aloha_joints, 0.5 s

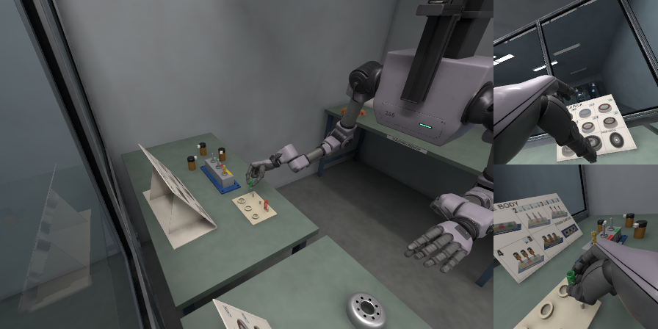R joints -18 17 104 -22 -36 107, 464 -392 93, 67 30 -68, 42 -91 2, 9, tips 15 32 124, 21 57 125, 5 54 124, -11 40 58, -27 38 54. L joints -31 6 138 0 -17 24, 411 263 280, 78 -24 -58, -62 -22 -75, 96, tips 15 12 123, 26 -105 124, 5 -106 125, -16 -106 122, -40 -102 103. Torso joints 588. Base. Camera 960 384 786, -44 -72 -54, -85 52 0
[-0.549, 0.112, 2.414, -0.004, -0.298, 0.426, 1.00, 0.015, 0.012, 0.123, 0.026, -0.105, 0.124, 0.005, -0.106, 0.125, -0.016, -0.106, 0.122, -0.040, -0.102, 0.103, -0.312, 0.297, 1.808, -0.385, -0.627, 1.859, 0.09, 0.015, 0.032, 0.124, 0.021, 0.057, 0.125, 0.005, 0.054, 0.124, -0.011, 0.040, 0.058, -0.027, 0.038, 0.054, 0.588, 0.000, 0.000, 0.000]

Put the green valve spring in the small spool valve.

[-0.548, 0.108, 2.414, -0.003, -0.300, 0.421, 1.00, 0.015, 0.012, 0.123, 0.026, -0.105, 0.124, 0.005, -0.106, 0.125, -0.016, -0.106, 0.122, -0.040, -0.102, 0.103, -0.256, 0.609, 1.776, -0.231, -0.791, 2.072, 0.00, 0.016, 0.042, 0.121, 0.020, 0.050, 0.123, 0.005, 0.050, 0.123, -0.011, 0.041, 0.057, -0.027, 0.039, 0.051, 0.588, 0.000, 0.000, 0.000]
